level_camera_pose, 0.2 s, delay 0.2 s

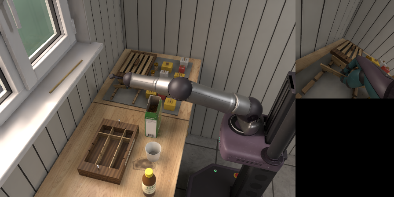R -127 1000 1163, -16 96 21, 13 -19 97, 0, tips 14 38 124, 23 51 126, 6 53 124, -10 40 63, -21 39 57. Base. Camera 1052, 0 69 72, 100 1 0
R468750541484596521513481597000t500500500i500500500m500500500r500500500l500500500 B500500500

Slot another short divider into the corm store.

R468744542483598511513491599000t502516494i499495497m500496498r500500495l500500497
